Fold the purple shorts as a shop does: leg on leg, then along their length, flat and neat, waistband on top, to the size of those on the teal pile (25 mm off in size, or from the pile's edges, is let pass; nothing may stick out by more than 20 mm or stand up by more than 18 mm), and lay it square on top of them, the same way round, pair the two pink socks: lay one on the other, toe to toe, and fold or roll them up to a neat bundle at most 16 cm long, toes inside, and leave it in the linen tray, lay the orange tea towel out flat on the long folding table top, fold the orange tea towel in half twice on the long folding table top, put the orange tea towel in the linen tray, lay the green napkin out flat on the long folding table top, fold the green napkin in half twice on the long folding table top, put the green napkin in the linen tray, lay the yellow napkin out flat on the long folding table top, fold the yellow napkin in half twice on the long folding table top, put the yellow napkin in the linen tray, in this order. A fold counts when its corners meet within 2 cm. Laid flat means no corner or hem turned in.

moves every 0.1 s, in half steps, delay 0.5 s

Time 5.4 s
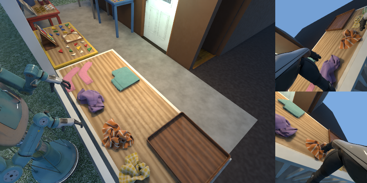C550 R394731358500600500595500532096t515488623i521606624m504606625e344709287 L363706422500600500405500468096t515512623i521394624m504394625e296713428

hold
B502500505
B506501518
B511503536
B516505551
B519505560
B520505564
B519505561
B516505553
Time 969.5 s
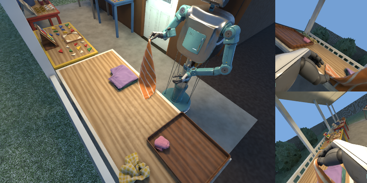C550 R532675548433530432429500570000t516548624i522553626m505544622e582702622 L600755505407530520520500598036t515479624i521428625m504427625e702705491

hold
hold
hold
R504486485500502500500 L502490497499498502500
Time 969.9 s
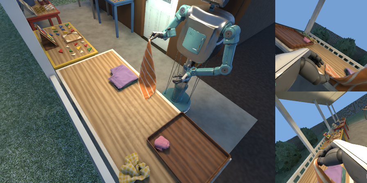C550 R532675548433530432429500570000t516548624i522553626m505544622e582702622 L600755504407530520520500598036t515479624i521428625m504427625e702705491

R508470466 L504476491499496502500
R511454446500502500500e507504408 L508466486500494503500
R511444436500504500500 L509460484500492503500
R512436431 L506458485500490503500
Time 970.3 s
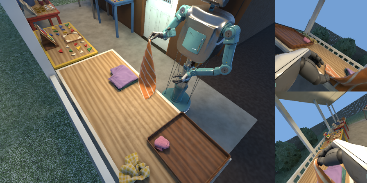C550 R532675548433530432429500570000t516548624i522553626m505544622e582702622 L600755504407530520520500598036t515479624i521428625m504427625e702705491

R512434431499504502500 L501456488499490504500
R509436434 L497456490499490504500e504496495
R507438435500502500500 L494456491499490504500
R505438434500504500500e481440418 L490458493499490504500
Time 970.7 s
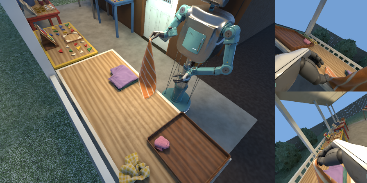C550 R534668540432530433430500571000t516548624i522553626m505544622e582702605 L601749502406529517517500598036t515479624i521428625m504427625e706704490

R505438431500506500500e461422425 L488460496501490506500
R500436430499510502500e461410428 L481462496501490506500
R495436431500516500500 L472462494501490506500
R491436428498516499500 L463462492501488506500
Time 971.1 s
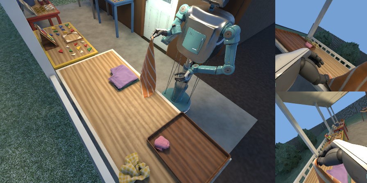C550 R536655526430529435432499573000t516548624i522553626m505544622e581694585 L601740500404526509510501599036t515479624i521428625m504427625e707703489

R491440428498516499500e514412428 L458464493499488504500
R489440429500516500500e511402438 L448464493498488506500
R485440434500516500500e511392446 L442466494500488507500
R484442438499514502500e516386452 L441470495501490506500
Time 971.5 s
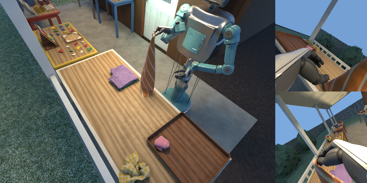C550 R536642512426529440437499577000t516548624i522553626m505544622e575677568 L598732498403523502503501600036t515479624i521428625m504427625e705704491

R485444441499514502500e529380459 L444474498499490504500
R486454452500510500500e532392467 L454478498499492504500
R491472466498506499500e530418480 L468486499500494503500
R496486469500500500500e522424491 L478492499e484502505
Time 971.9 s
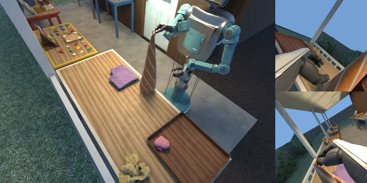C550 R533629497419530450447499585000t516548624i522553626m505544622e578656554 L588724496402519494494501600036t515479624i521428625m504427625e695707495

R493486482500502500500e516424499 L483492500499498502500
R490490500498504499500 L490496500
hold
R497502500
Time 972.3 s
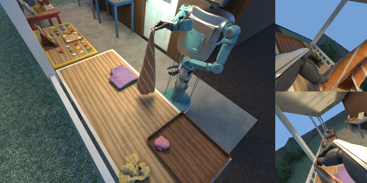C550 R530618486414529458456499590000t516548624i522553626m505544622e584634548 L578719495402515488487501599036t515479624i521428625m504427625e685709499

L500500500
hold
hold
hold
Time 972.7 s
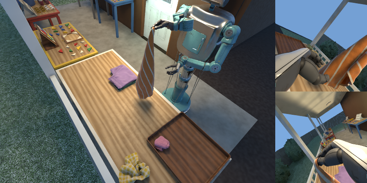C550 R529616484413529460458499591000t515548624i522553626m505544622e587625548 L575717495402515486486501599036t515479624i521428625m504427625e683708500

hold
hold
hold
hold
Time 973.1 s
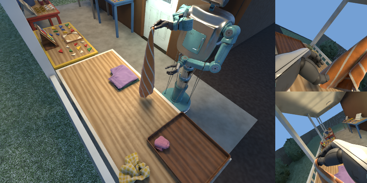C550 R529616484413529459458500591000t515548624i522553626m505544622e587625548 L575718495402515486486501599036t515479624i521428625m504427625e683708500

hold
hold
hold
hold
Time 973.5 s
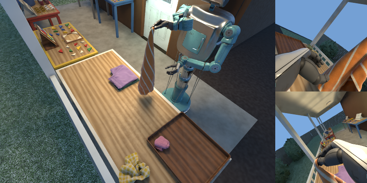C550 R529616484413529459457500590000t515548624i522553626m505544622e587625548 L575718495402515486486501599036t515479624i521428625m504427625e683708500

hold
hold
hold
hold
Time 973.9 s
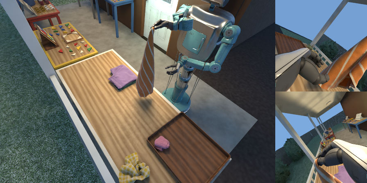C550 R529616484413529459457500590000t515548624i522553626m505544622e587625548 L575718495402515486486501599036t515479624i521428625m504427625e683708500

hold
hold
hold
hold
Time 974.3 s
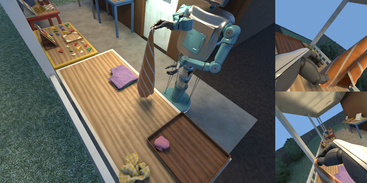C550 R529616484413529459457500590000t515548624i522553626m505544622e587625548 L575718495402515486486501599036t515479624i521428625m504427625e683708500

hold
hold
hold
hold
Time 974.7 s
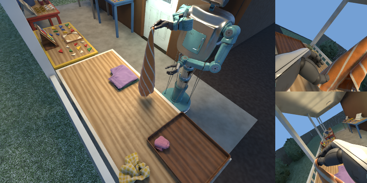C550 R529616484413529459457500590000t515548624i522553626m505544622e587625548 L575718495402515486486501599036t515479624i521428625m504427625e683708500

hold
hold
hold
hold
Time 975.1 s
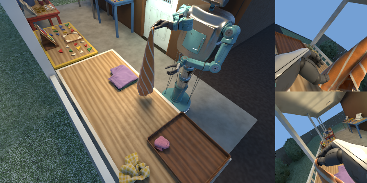C550 R529616484413529459457500590000t515548624i522553626m505544622e587625548 L575718495402515486486501599036t515479624i521428625m504427625e683708500

hold
hold
hold
hold
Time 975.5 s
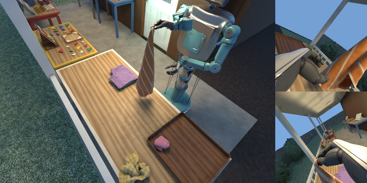C550 R529616484413529459457500590000t515548624i522553626m505544622e587625548 L575718495402515486486501599036t515479624i521428625m504427625e683708500

hold
hold
hold
hold
